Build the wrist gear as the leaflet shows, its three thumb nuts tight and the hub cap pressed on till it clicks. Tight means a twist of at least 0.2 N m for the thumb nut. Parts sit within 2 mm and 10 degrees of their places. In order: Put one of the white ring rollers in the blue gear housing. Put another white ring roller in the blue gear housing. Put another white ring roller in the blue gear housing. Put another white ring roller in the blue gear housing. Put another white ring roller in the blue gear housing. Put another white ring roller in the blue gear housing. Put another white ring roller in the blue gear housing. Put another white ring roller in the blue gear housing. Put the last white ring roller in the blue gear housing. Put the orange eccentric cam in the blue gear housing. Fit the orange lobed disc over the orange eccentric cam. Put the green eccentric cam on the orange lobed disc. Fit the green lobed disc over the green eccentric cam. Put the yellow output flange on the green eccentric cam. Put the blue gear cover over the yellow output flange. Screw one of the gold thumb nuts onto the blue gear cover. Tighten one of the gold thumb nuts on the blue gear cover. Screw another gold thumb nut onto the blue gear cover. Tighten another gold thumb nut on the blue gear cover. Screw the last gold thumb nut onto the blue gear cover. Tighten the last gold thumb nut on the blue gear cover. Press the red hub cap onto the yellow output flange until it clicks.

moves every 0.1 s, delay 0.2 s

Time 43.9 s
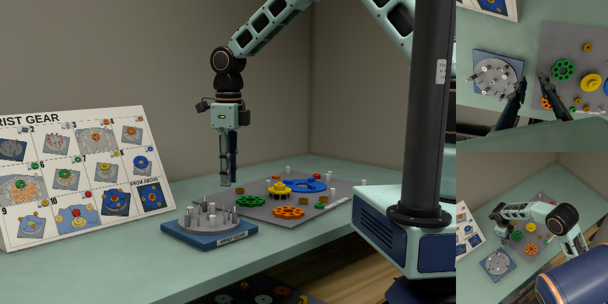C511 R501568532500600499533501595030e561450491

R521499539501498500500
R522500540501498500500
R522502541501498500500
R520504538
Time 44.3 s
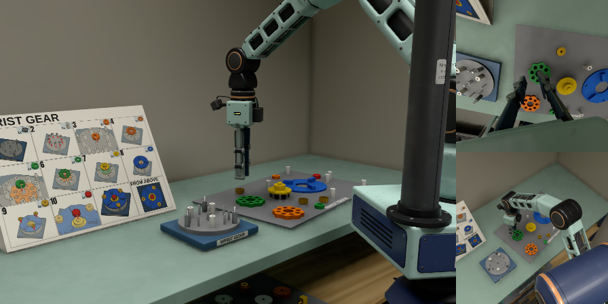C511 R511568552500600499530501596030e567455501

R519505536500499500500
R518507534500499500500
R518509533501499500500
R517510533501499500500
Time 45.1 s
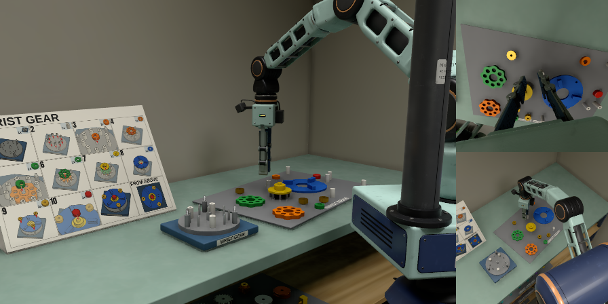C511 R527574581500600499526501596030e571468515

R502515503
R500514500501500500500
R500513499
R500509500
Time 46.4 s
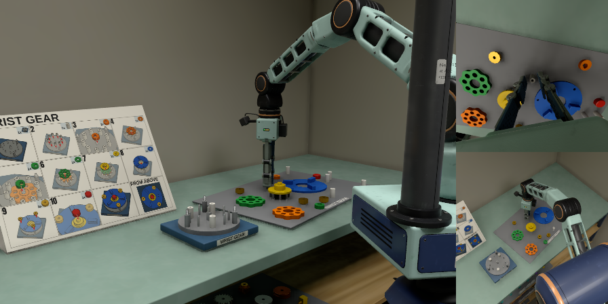C511 R529584586500600500526500597021e571475519

hold
hold
R500500500500500500496
hold
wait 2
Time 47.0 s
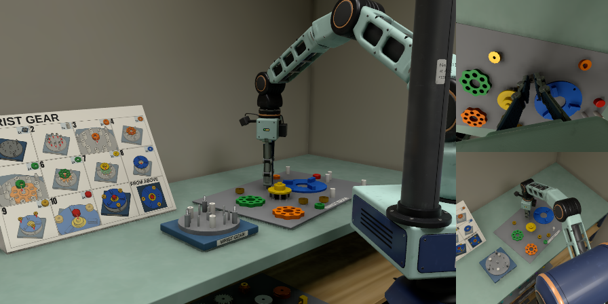C511 R529584586500600500526500597013e571475519

hold
R500497499
R500492499
R498485497
R496479493
R492476484
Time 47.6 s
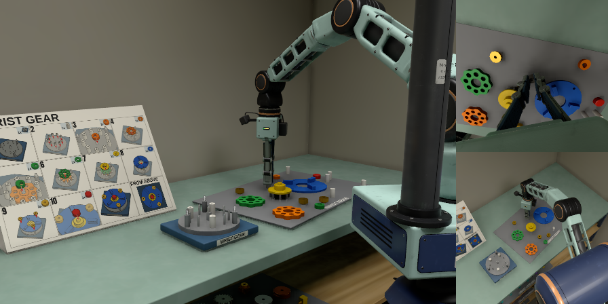C511 R529582585500600500526500597013e572474519

R488476476
R485478468
R483481463499499500500
R482485461
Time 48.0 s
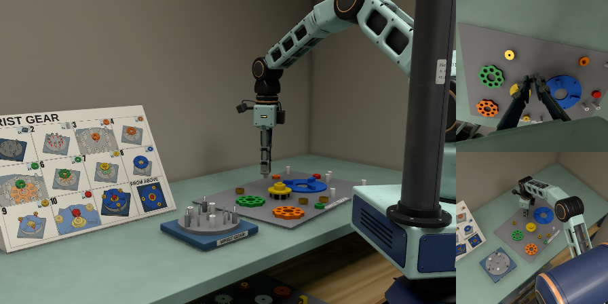C511 R526572579500600500526500597013e572466513

R481490462
R480495462
R481498462500499499500
R482499463
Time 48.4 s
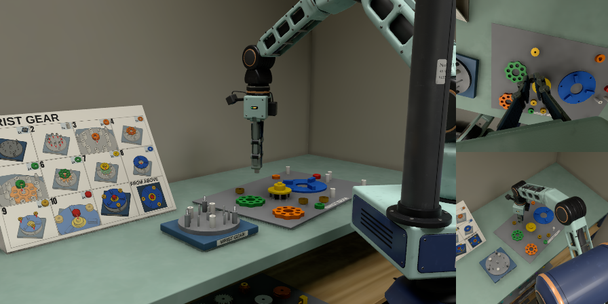C511 R517566560500600500525500597013e569454501

R482499461
R483499461
R483499460
R481499460499499500500
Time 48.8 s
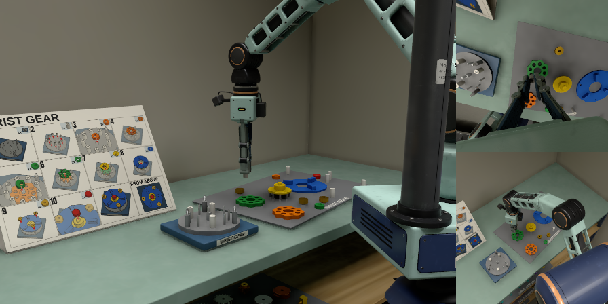C511 R510565545500600500524499597013e567451495

R479500460
R479500460
R480499460
R482499461
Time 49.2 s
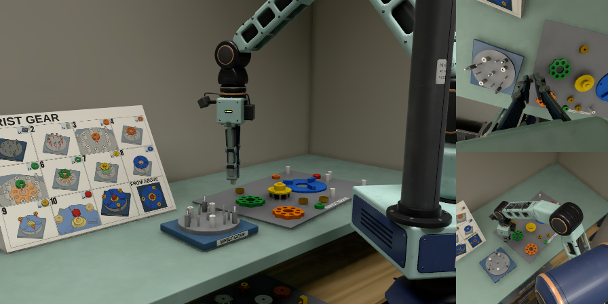C511 R501565528500600500523500597013e563447488

R481500462
R481501462
R481501461499499501500
R483501465
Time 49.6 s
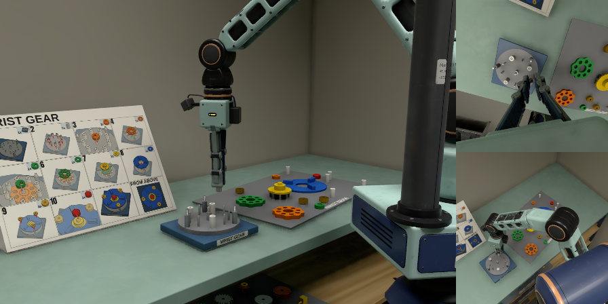C511 R493565510500600500523500597013e559446481

R485503469
R489507479
R494509489
R497510495
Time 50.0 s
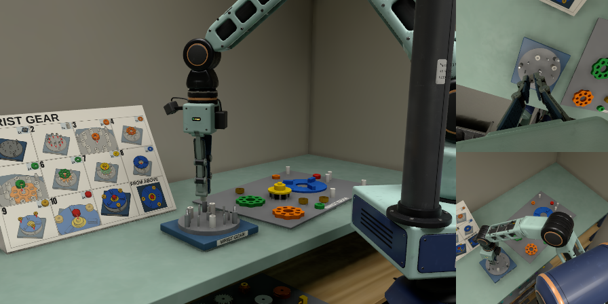C511 R485565495500600499522501597013e555446476

R498509499500500500500
R499507500
R499505500
hold
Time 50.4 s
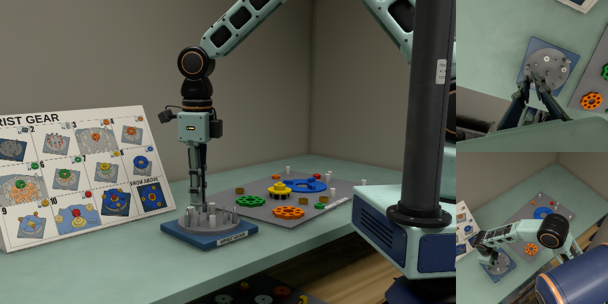C511 R483570491500600499522501597013e552448476

hold
hold
R500500500
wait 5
R501501501
R501502501
R501502500
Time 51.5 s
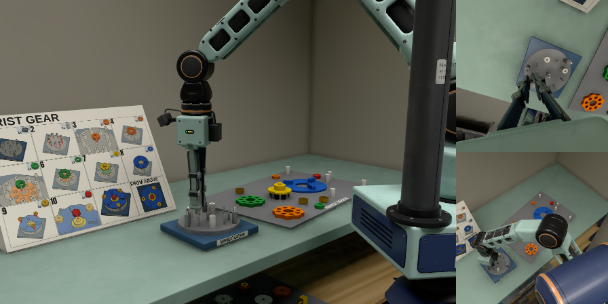C511 R483571491500600499522501597013e551448476

R500503500
R500503500
R500504500
R500504499
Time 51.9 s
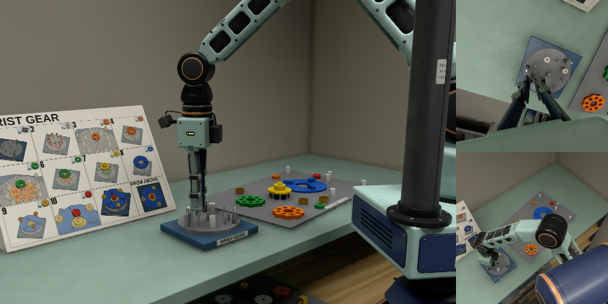C511 R483572492500600499522501597013e551448477

R500506500
R500507500
R500507500
R499506500
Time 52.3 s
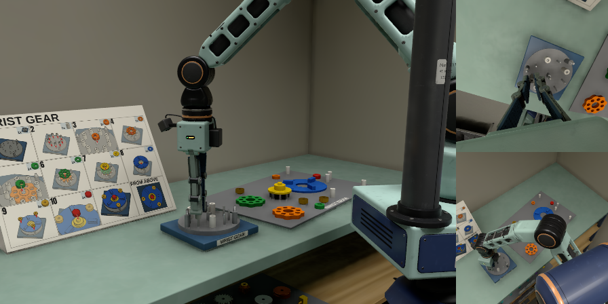C511 R483574491500600499522501597013e550449477

R499506500
R500507500
R500506500
R499503500
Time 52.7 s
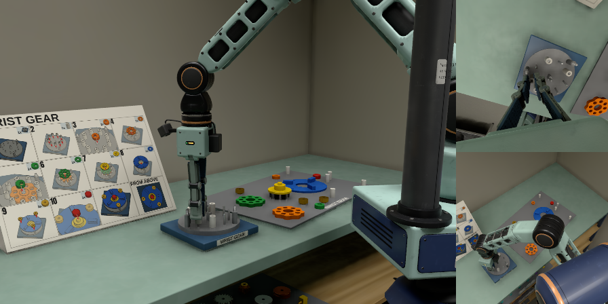C511 R483577491500600499522501597013e549450477

hold
hold
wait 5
R500501500501500500514
R500501500501500500507
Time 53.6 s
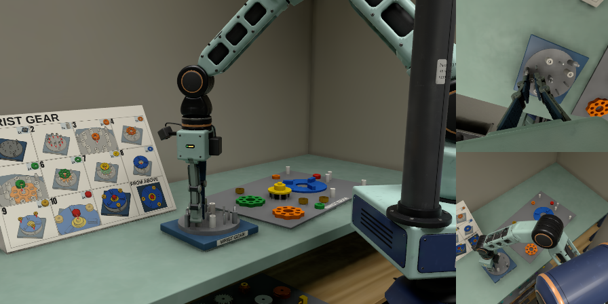C511 R483578491500600499522501597013e548451478

R500500500500500500500
hold
hold
R500498500
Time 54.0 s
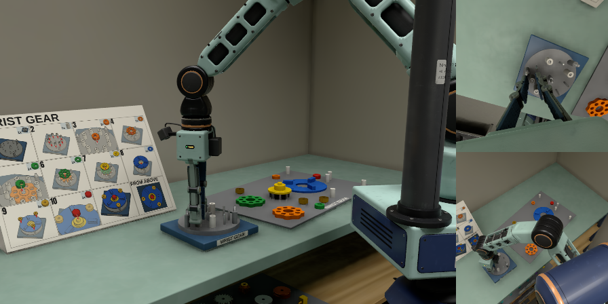C511 R483578491500600500522500598020e548451477

R500494500
R501489500
R501485500
R500483500
